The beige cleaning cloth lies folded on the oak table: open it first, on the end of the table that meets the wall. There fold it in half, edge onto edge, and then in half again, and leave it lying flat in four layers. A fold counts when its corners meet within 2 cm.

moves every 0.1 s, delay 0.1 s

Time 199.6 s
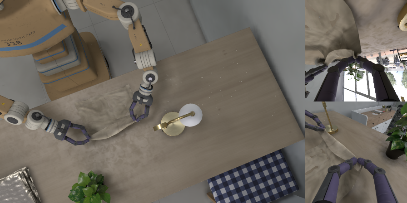C580 R424772250581550469464500407000t500495647i500510647e318719296 L482772273473562426593499464000t500506647i500490648e475724378

Rt500506498i500491497 Lt500489495i500515494
Rt500505498i500492497 Lt500490496i500513495
hold
hold
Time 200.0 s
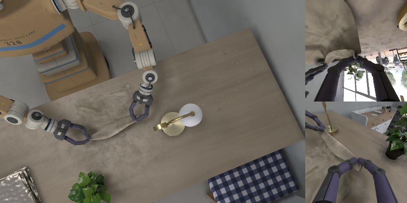C580 R424771250581550468463500407000t500495647i500511648e317719296 L482772273473562426594498465000t500507648i500490648e475724378

L498498501
hold
hold
hold
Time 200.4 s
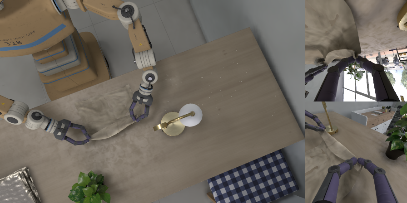C580 R424771251581550468463500407000t500495647i500511648e317719296 L482772273473562426594498465000t500507648i500490648e475724378

hold
hold
hold
hold
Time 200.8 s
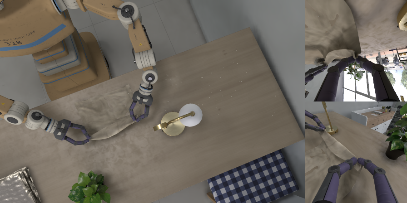C580 R424771251581550468463500407000t500495647i500511648e317719296 L482772273473562426594498465000t500507648i500490648e475724378

hold
hold
hold
hold
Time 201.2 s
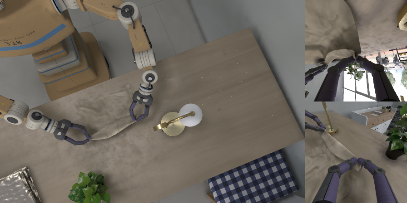C580 R424771251581550468463500407000t500495647i500511648e317719296 L482772273473562426594498465000t500507648i500490648e475724378

hold
hold
hold
hold
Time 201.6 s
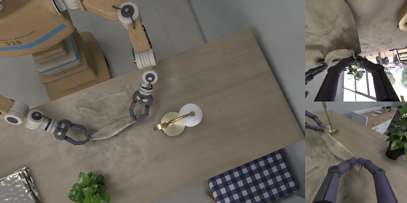C580 R424771251581550468463500407000t500495647i500511648e317719296 L482772273473562426594498465000t500507648i500490648e475724378

hold
hold
hold
hold
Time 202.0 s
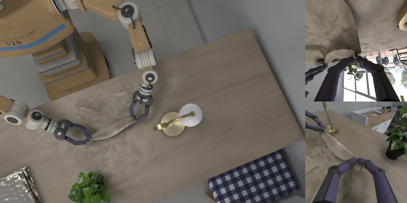C580 R424771251581550468463500407000t500495647i500511648e317719296 L482772273473562426594498465000t500507648i500490648e475724378

hold
hold
hold
hold
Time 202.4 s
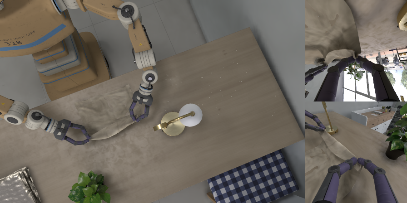C580 R424771251581550468463500407000t500495647i500511648e317719296 L482772273473562426594498465000t500507648i500490648e475724378

hold
hold
hold
hold
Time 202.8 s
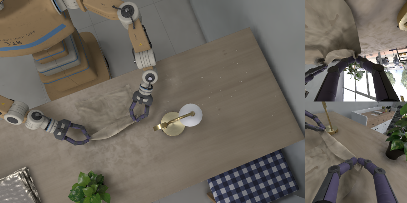C580 R424771251581550468463500407000t500495647i500511648e317719296 L482772273473562426594498465000t500507648i500490648e475724378

hold
hold
hold
hold
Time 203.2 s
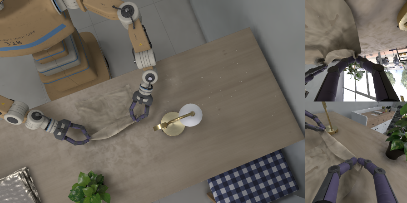C580 R424771251581550468463500407000t500495647i500511648e317719296 L482772273473562426594498465000t500507648i500490648e475724378

R492494515501500503500 L493497513501501499500
R486491530502500506500 L489496525503501499500
R483489538503500508500 L486495533505502498500
R484493537504500509500t500506497i500491496 L486498533506502498500t500489495i500516494
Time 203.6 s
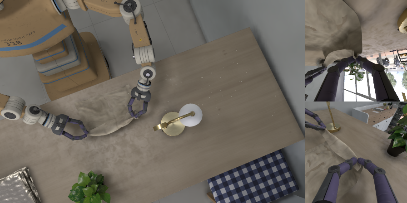C580 R420769260577555469463500407000t500495647i500511648e314710297 L479771282474565429593498464000t500507648i500490648e478723386

R484499536504500510500t500507497i500489496 L485502532506502498500t500488494i500517492e506495521
R485503535504500510500t500508496i500488495 L486505532506502498500t500486493i500519491e505497520
R486508534504500509500i500487495 L487507530505502498500t500485493i500521490e504498519
R488511531504500508500t500509496i500486494 L488510527505501499500t500484492i500523489
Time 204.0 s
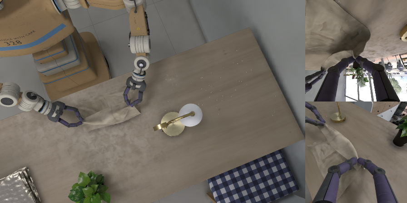C580 R414771275569567473463500407000t500495647i500510647e313702300 L473774295474571434592498462000t500506648i500490648e481721396

R489514527503500507500t500508496i500488495 L489513524505501500500t500485493i500521490
R490516525503500507500t500507497i500489496 L490514522505501500500t500489495i500515494
R492517522502500506500t500505498i500492497 L491514519504501499500t500490496i500513495
R493516517502500505500 L493513514503501499500
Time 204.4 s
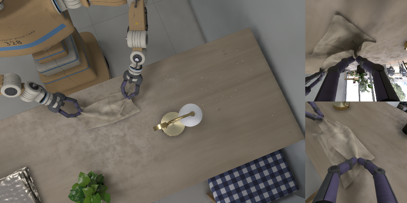C580 R410778285563574475463500407000t500495647i500510648e315701302 L470780304475575439592499461000t500507648i500490648e482723402

R494516514502500504500 L494513511503501499500
R495515511502500504500 L495512509503500499500
R497509507 L496507506
R498502503 L498501503
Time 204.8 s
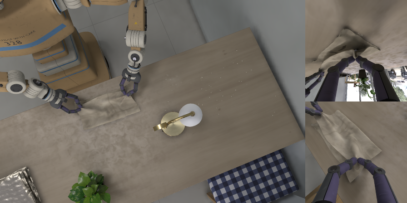C580 R408784289559577477463501407000t500494647i500510648e318703303 L468785307475578442592500461000t500506648i500490648e482725403

hold
hold
hold
hold
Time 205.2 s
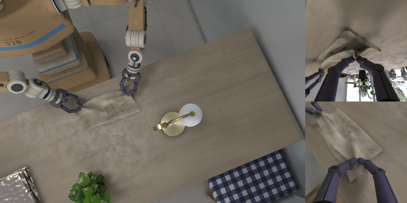C580 R408784289559578477463500407000t500494647i500510648e318703303 L468785307475578442592500461000t500506648i500490648e482725403

R499498500
hold
R499499500
hold
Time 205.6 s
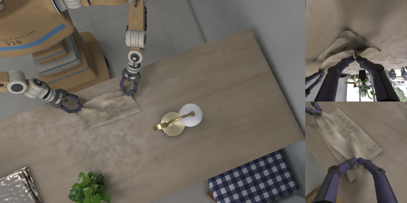C580 R408784289559577477463500407000t500494647i500510648e318703303 L468785307475578442592500461000t500506648i500490648e482725403

hold
R499498501
hold
hold
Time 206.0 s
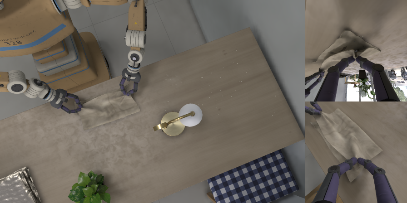C580 R409784289559577477463500407000t500494647i500510648e318703303 L468785307475578442592500461000t500506648i500490648e482725403

hold
hold
hold
hold
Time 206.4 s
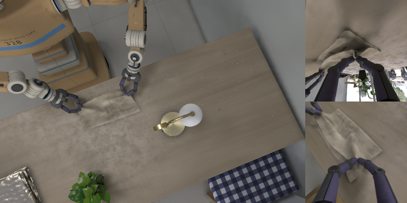C580 R409784289559577477463500407000t500494647i500510648e318703303 L468785307475578442592500461000t500506648i500490648e482725403

hold
hold
hold
hold
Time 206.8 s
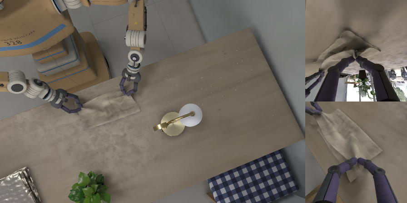C580 R409784289559577477463500407000t500494647i500510648e318703303 L468785307475578442592500461000t500506648i500490648e482725403

hold
hold
hold
hold
